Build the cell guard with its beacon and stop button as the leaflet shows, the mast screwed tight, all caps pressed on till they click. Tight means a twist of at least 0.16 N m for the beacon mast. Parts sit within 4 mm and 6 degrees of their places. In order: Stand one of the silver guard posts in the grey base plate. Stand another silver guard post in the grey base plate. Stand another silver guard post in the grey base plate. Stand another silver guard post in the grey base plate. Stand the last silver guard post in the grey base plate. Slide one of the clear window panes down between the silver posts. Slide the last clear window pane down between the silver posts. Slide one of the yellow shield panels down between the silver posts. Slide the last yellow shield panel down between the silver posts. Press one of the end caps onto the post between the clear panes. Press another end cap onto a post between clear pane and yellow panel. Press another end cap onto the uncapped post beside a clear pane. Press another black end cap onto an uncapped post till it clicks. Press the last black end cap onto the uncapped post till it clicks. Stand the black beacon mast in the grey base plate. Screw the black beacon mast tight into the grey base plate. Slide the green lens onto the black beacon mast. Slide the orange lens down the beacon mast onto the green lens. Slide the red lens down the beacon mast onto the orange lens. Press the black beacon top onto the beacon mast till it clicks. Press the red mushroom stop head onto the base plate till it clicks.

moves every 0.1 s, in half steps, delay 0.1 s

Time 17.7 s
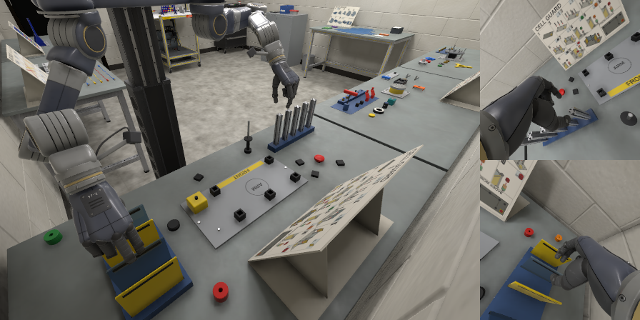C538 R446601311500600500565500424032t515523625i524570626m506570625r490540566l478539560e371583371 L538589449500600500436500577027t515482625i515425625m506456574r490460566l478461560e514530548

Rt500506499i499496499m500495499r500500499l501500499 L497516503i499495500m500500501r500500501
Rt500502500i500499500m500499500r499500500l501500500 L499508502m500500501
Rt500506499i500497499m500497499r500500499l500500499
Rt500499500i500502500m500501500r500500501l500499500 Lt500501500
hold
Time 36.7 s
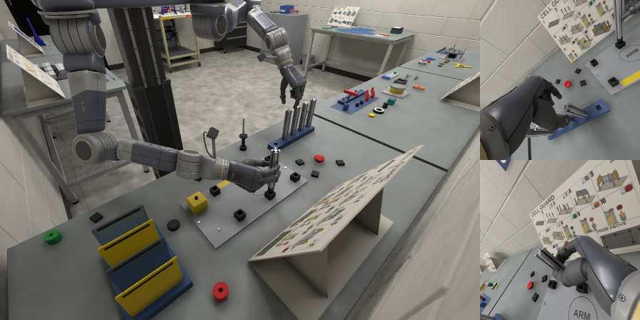C538 R523606376575527561563501423013t515533624i523561625m508562625r490543556l478541551e392596385 L548593459500600500435500576025t515481624i515425626m507456574r490460566l479461559e508522552

R498510500
R498508499
R496508499
R496510501
R498510500i498481492m497480490
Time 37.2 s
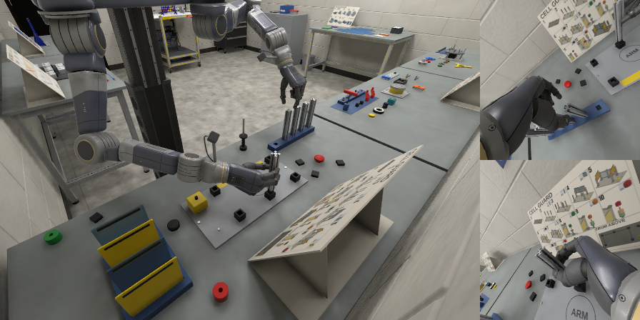C538 R523609376575527561563501422013t515533624i523561625m508562625r490543556l478541551e393597387 L548593459500600500435500576025t515481624i515425626m507456574r490460566l479461559e508522552

R498510500
R496510501m500481491
R497510503i497482493m505484493
R496510501
R498508499t504537482m501481491
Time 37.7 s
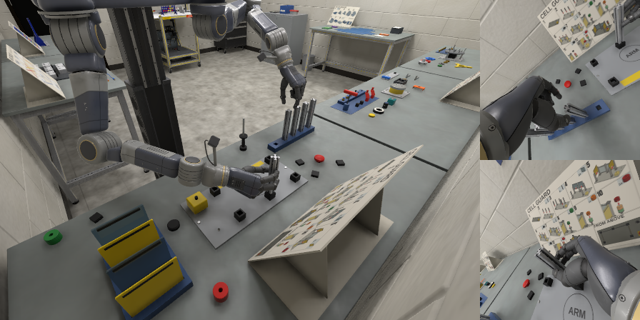C538 R523612376575527561563501423014t515533624i524561625m504562625r490543556l478541551e393598388 L548593459500600500435500576025t515481624i515425626m507456574r490460566l479461559e508522552

R498506500
R498504500
hold
hold
L500514500500500502500t500499500i500502500
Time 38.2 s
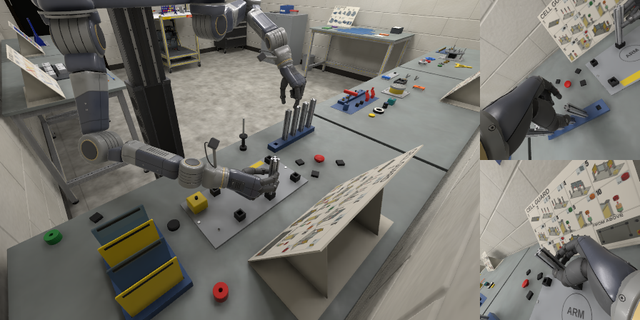C538 R523613376575527561563500422013t516533624i524561626m504562625r490543556l478541551e394598389 L548593459500600500435500576025t515481624i515425626m507456574r490460566l479461559e508522552

Rt503536482i496480492 L500530500t501490498i501511498m500500499r500500499l500500499
L498538499t500497500i500504500m500500501r500500501l500500501
L498538499t500491498i501509498m500501500r500500499l501500500
L498532500t501479495i502520494m500500497r500500497l500499498e507518496
L496524501t500498500i500503500m499500500r500500499l500500499e509502496
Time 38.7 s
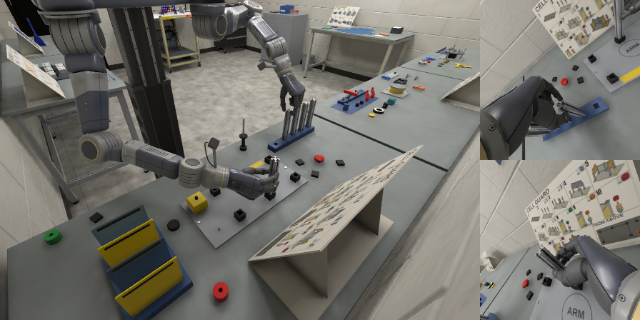C538 R523613376575527561563500422013t515533624i523561625m503562625r490543556l478541551e394598389 L548602459499600500435500576011t516472623i516436624m507457574r490460566l479461559e509529551

Rt502536482 L498512500t499508502i498491502r500500501l500500501e509494494
Lt499510502i499489502m500500502e507492494
L498500500t499506501i499493501
Lt500501500i500499500
hold
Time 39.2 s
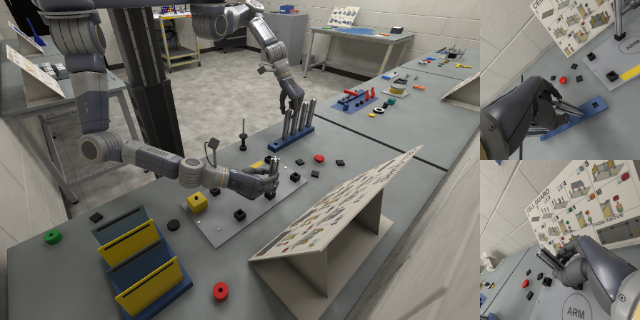C538 R523613376575527561563500422013t515533624i523561625m503562625r490543556l478541551e394598389 L548605459499600500435500576020t514477624i515429626m506456574r490460566l479461559e511528550

hold
Rt501536482
Rt500528488i498484494m501485493 Lt500496500i500504500
Rt500510497i500495498m501495498 L498500500t500495500
R499506502t500499500i500501500m500501500 Li500505500
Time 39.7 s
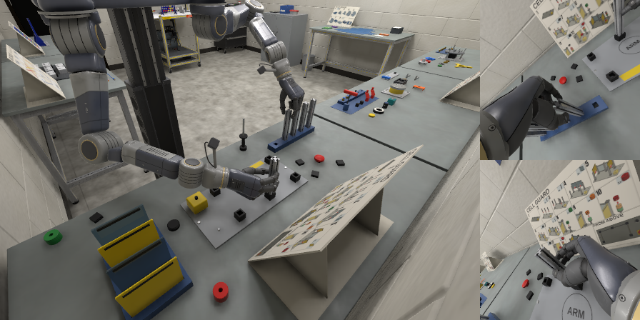C538 R523613376575527561563500422014t515533624i524561625m503562625r490543556l478541551e394598389 L548605459499600500435500576016t515475624i515432625m506456574r490460566l479461560e511528551

Rt500498500i499502500m500502500 L498500500t500496500i500505500
Rt499498500i499503500m499503500 Lt500496500i500505500
Rt500497500i500504500m499504500 Lt500496500i500505500
R496498499t500491500i500508500m501508500r500498504l500500503 Lt500496500i500505500
R486494491t500493500i500506500m502505500r500499504l500499503e491498496 Lt501494498i501508498
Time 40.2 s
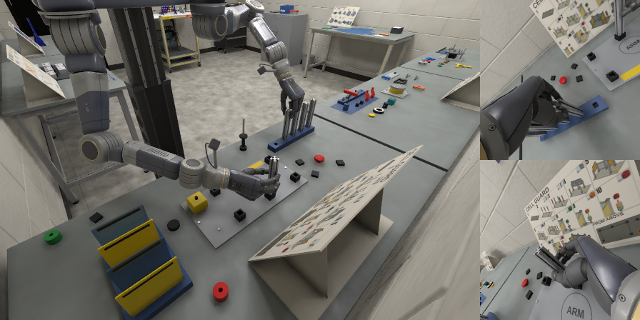C538 R523614376575527561563501422023t515528624i523566626m503567625r490543556l478541551e394598389 L548605459499600500435500576008t515470624i515437626m506456574r490460566l479461560e510528551

R476492485m503503500r500498507l501498506e485498497 Lt502479492i504522491m500500497r500499498l500500498
R473490482l500499503 Lt504466484i507533482r500500497
R475490481r500500503l500500503 L498496499t505462481i508535480m500500497r500500497l501500497
R475490481r500500502l500500502 L498484499m500500497r500500497e503484497
R473488482r500500502 L496470501i507534481m500500497r500500497l501499498e501472496
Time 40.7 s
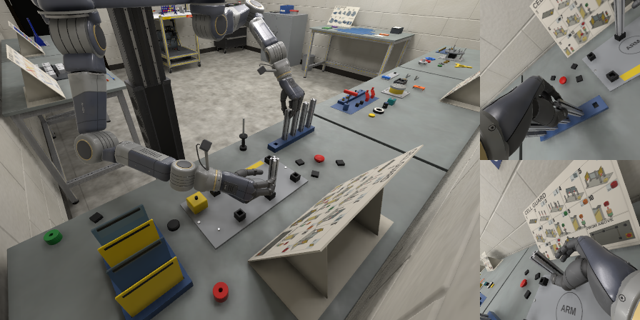C538 R517612372575527561563501422034t515522624i523571626m506571625r490541564l478540557e390598390 L548605459499600500435500576004t515468624i516441625m507456571r490460563l479461557e510528551

R473476480497500503500 L496464499t505464482m500500497r500500497l500500498e500466498
R470464476494500508500r500500501l501500501 L495462495m500500497r500500497l500500498e501466498
R454460464487500515500r500500501 L487466480e512482491
R438462449481498523500 L478468460m500500497r500499497l500499498e528498481
R425466436474498531500e458472453 L468472436e553510463
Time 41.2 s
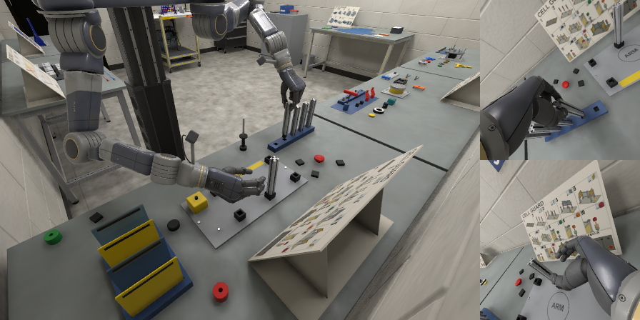C538 R507605364572538558563500422034t515522624i523571626m506571625r490540566l479540559e384597387 L546596456499600500435500576004t515467624i516440625m507456566r490460559l479460554e511521550

R415470430470498536500e456462447 L460476417m500500497l500499498e574518441
R415476430468498538500e458454444 L452480403e589524417
R418478433468498538500e464450445 L448484393m500499498r499499499l500499499e596526393
R421480435466498539500e469446446 L445486390e591522371
R423484436467498541500e471444449 L445488390500500498500e577518356
